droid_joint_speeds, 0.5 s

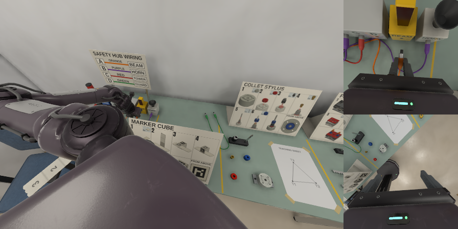R joints -17 146 26 94 -83 52 119, 457 -336 457, 0 0 -100, 0 -100 0, 110. L joints 91 125 -121 112 -43 -18 106, 240 574 64, 26 20 -94, 59 -81 0, 13. Torso joints 840. Base. Head 49 52. Camera 102 58 684, 41 47 -79, 75 -66 0

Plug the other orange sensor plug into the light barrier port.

[0.01, -0.01, 0.00, 0.01, 0.00, 0.00, 0.00, 0.00, 0.04, -0.12, -0.12, -0.13, 0.10, 0.02, 0.02, 1.00, 0.000, 0.000, 0.000, 0.000, 0.00, 0.00]
